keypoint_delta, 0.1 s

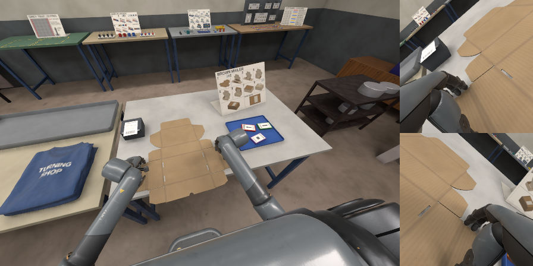R 122 638 425, 3 99 -11, -25 12 96, 83, tips 17 -3 123, 28 97 125, 6 96 125, -17 96 121. L -298 639 299, 2 100 -8, 26 -9 -96, 96, tips 17 11 123, 29 -104 124, 6 -104 125, -18 -105 121. Base. Head -14 49. Camera 1460, 0 75 66, 100 0 0

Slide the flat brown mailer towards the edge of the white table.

R500504501501498492499503501t500500500i500501501m500499500r500500500 L500503501500498497501501497t500500500i500500500m500501501r500501500 B500500500 E500500
